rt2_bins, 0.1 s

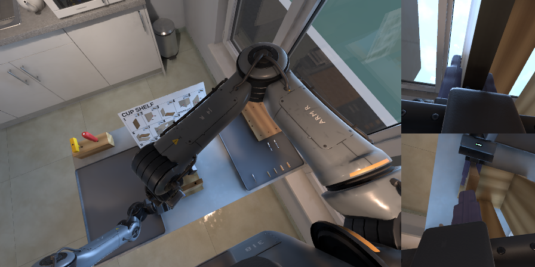R 247 84 349, -9 19 -98, 91 43 0, 0. L 247 60 126, 0 -100 2, 100 0 0, 20. Base. Camera 209 -21 962, 30 -13 -94, -40 -92 0

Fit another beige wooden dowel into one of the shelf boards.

0 128 128 125 128 128 128 255 128 128 128 128 128 128 255 128 128 128
